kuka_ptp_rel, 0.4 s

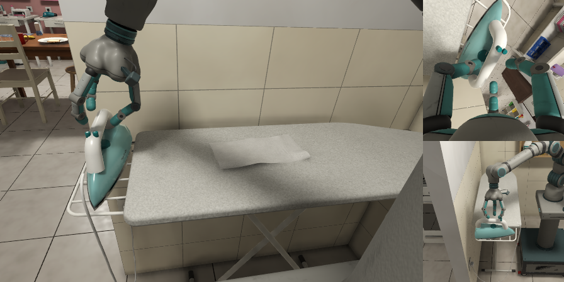R joints -37 0 41 62 21 63 -59, 507 401 1030, 0 40 -92, 2 92 40, 62, tips 0 -41 179, 35 20 179, -35 20 179. Camera -62 239 1294, 83 -17 -52, -17 -98 4

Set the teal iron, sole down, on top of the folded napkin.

PTP_REL {A1 -1.10, A2 3.45, A3 1.29, A4 -0.85, A5 0.67, A6 -3.87, A7 -1.13}
GRIP(52.2)
SET_thumb({thumb_x 0.0, thumb_y 4.2, thumb_z -0.1})
SET_index({index_x -4.3, index_y -2.1, index_z -0.1})
SET_middle({middle_x 5.3, middle_y -3.1, middle_z -0.1})
